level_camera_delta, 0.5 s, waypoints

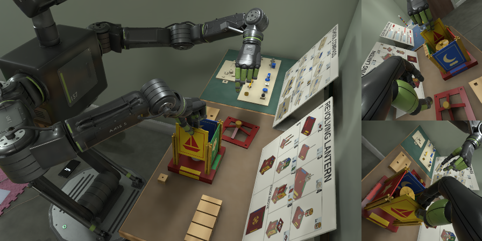R 18 564 619, 25 97 -3, 40 -8 91, 0, tips 14 40 124, 24 53 126, 6 54 125, -10 43 56, -22 42 51. L 184 559 825, -7 98 -20, 31 21 93, 22, tips 15 -21 124, 15 -73 125, 7 -43 74, -10 -40 66, -22 -39 59. Base. Camera 1540, -2 65 76, 100 2 0

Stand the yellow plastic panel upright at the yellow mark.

R500510499t501510496i499495498m499495497r500499500l501499500 L500500500500500500501t500500500i500500500m500500500r500500500l500501501 B500500500
